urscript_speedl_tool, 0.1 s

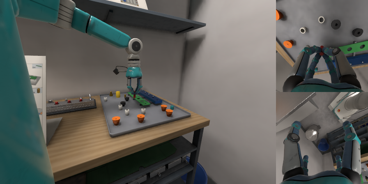R 400 71 8, 0 100 0, -64 0 77, 126, tips 0 -73 123, 72 0 123, 0 72 123, -72 0 123. L -18 140 521, 1 100 1, -80 1 59, 7, tips 0 10 123, 11 0 122, 0 -11 123, -10 0 123. Base. Head 50 15. Camera 1118, 0 26 97, 100 0 0

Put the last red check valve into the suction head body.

speedl(in_tool([0.000, 0.000, 0.000, 0.00, 0.00, 0.00]), a=5) # right
rq_move(0) # right
set_thumb([0.000, 0.000, 0.000]) # right
set_index([0.000, 0.000, 0.000]) # right
set_middle([0.000, 0.000, 0.000]) # right
set_ring([0.000, 0.000, 0.000]) # right
speedl(in_tool([0.075, 0.092, -0.103, 0.00, 0.00, 0.00]), a=5) # left
rq_move(255) # left
set_thumb([0.000, 0.000, 0.000]) # left
set_index([0.000, 0.000, 0.000]) # left
set_middle([0.000, 0.000, 0.000]) # left
set_ring([0.000, 0.000, 0.000]) # left
set_base([0.000, 0.000, 0.00])
set_head([0.00, 0.00])
